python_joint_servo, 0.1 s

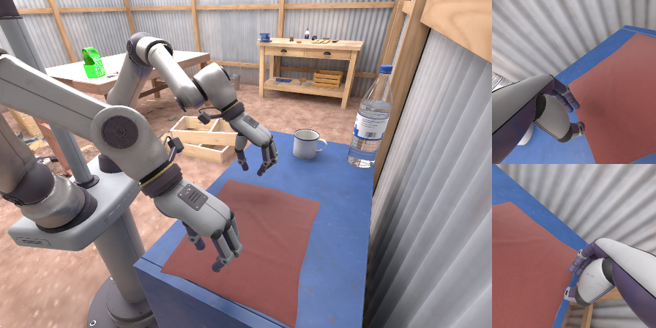R joints 3 16 108 -57 28 50, 555 -369 88, -2 0 -100, 97 -25 -2, 30, tips 17 27 136, 24 74 137, 6 75 138, -14 76 134. L joints -38 48 78 -46 39 50, 607 -93 84, -1 0 -100, -97 26 2, 29, tips 17 -28 136, 24 -72 137, 6 -74 138, -14 -76 134. Camera 658 -655 463, -11 83 -54, 99 12 -2
right.servo_j([0.052, 0.288, 1.876, -0.990, 0.489, 0.874])
right.gripper.move(0.030)
right.move_thumb(0.017, 0.027, 0.136)
right.move_index(0.024, 0.074, 0.137)
right.move_middle(0.006, 0.075, 0.138)
right.move_ring(-0.014, 0.076, 0.134)
left.servo_j([-0.663, 0.838, 1.369, -0.811, 0.684, 0.876])
left.gripper.move(0.029)
left.move_thumb(0.017, -0.028, 0.136)
left.move_index(0.024, -0.072, 0.137)
left.move_middle(0.006, -0.074, 0.138)
left.move_ring(-0.014, -0.076, 0.134)

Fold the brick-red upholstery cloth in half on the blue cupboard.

right.servo_j([0.105, 0.336, 1.906, -1.126, 0.411, 0.989])
right.gripper.move(0.016)
right.move_thumb(0.018, 0.040, 0.133)
right.move_index(0.023, 0.066, 0.135)
right.move_middle(0.005, 0.071, 0.136)
left.servo_j([-0.658, 0.933, 1.285, -0.824, 0.662, 0.881])
left.gripper.move(0.018)
left.move_thumb(0.018, -0.039, 0.134)
left.move_index(0.024, -0.067, 0.136)
left.move_middle(0.005, -0.071, 0.137)
left.move_ring(-0.015, -0.076, 0.134)
